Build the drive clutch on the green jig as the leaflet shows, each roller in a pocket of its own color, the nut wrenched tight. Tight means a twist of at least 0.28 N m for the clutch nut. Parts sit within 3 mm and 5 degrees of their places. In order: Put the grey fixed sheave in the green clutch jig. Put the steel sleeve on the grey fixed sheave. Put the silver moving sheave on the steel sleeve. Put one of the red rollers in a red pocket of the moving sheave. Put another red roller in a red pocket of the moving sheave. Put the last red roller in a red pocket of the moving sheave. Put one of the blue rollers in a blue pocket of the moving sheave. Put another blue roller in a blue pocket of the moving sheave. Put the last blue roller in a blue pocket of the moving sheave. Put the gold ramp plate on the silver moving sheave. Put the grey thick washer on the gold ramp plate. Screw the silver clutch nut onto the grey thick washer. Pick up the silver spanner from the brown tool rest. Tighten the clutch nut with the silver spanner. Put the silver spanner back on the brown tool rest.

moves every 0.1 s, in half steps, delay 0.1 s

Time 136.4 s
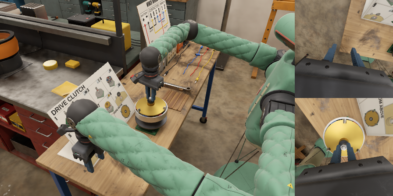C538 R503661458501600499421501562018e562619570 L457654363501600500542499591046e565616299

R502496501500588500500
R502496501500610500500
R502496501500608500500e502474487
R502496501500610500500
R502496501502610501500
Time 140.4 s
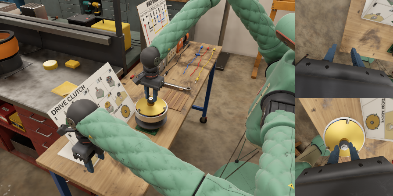C538 R503661458500600499411501545030e595550528 L457654363501600500542499591046e565616300

R503498504500392500500
R504498500500392500500
R503498499500390500500
R503498499500390500500
R504498502500390500500
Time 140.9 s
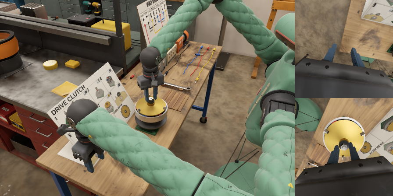C538 R503661459501600500413501451030e586562545 L457654363501600500542499591046e565616300

R504498502500392500500e460560532
R502496501500394500500
R503496499500392500500
R504498500500392500500
R504498502499392502500
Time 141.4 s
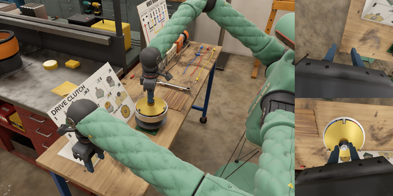C538 R502661459501600501493501400030e578575557 L457654363501600500542499591046e565616299

R504498502500392500500e468560516
R504498500500392500500e471556510
R503496499500390500500e471558510
R504496502500390500500e471560510
R504496502500394500500e472556507
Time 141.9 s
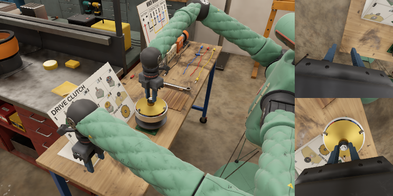C538 R502661458499600501579501439030e572588564 L457654363501600500542499591046e565616299

R504498500500392500500e474556503
R503498499500390500500e475554501
R502498501500390500500e476554499
R502496501500390500500e479550499
R504498502500390500500e479550497
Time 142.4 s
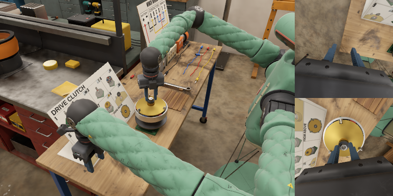C538 R502661458499600500595501531030e568600568 L457654363501600500542499591046e565616299

R504498502500390500500e480548495
R504496502500392500500e481546493
R502498501500392500500e480544490
R503496499500392500500e480540490
R503498499500392500500e483540490
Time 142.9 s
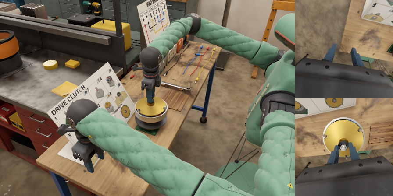C538 R503661458499600499526501597030e565610569 L457654363501600500542499591046e565616300

R504498500500392500500e483538490
R504500502500392500500
R502494501502392501500
R503500499502398501500
R503496499500434500500
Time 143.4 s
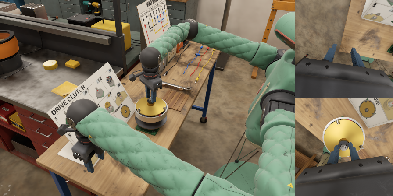C538 R503661458500600499435501576030e562618570 L457654363501600500542500591046e565616299

hold
hold
R504496502500500500470
hold
hold
hold
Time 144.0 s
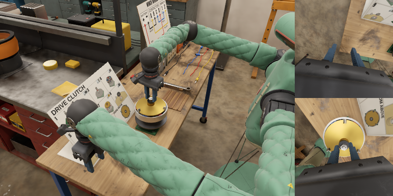C538 R503661458501600499421501562025e562621570 L457654363501600500542499591046e565616299

hold
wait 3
R502498501499544502500
R502498501499588502500e501482489
R502498501500608500500
R504498502500608500500
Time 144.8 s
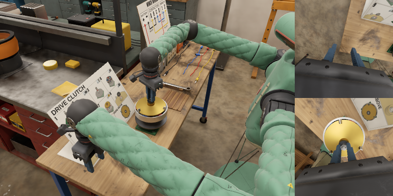C538 R503661458500600499443501582018e562618570 L457654363501600500542499591046e565616299

R504498502500608500500
R504498502500608500500
R504498502500610500500e505472485
R504498502500610500500e506468483
R504498502502610501500e504470482
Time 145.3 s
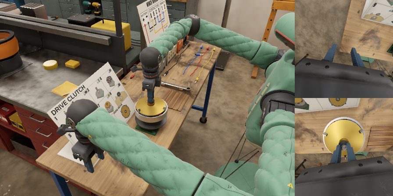C538 R503661458499600499536501593018e565611569 L457654363501600500542499591046e565616299

R504498502502610501500e502472483
R504498502500608500500e504470482
R504498502500608500500e505468480
R504498502500608500500e506470478
R504498502500608500500e505468476
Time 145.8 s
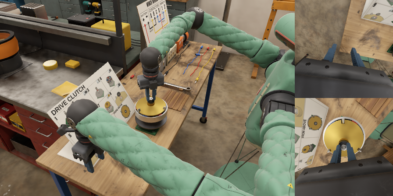C538 R502661458499600500598501521018e568601568 L457654363501600500542499591046e565616299

R504498502500608500500e506466474
R504498502500606500500e507466472
R504498502500608500500e508464470
R504498502500610500500e508462469
R504498502501608498500e509462467
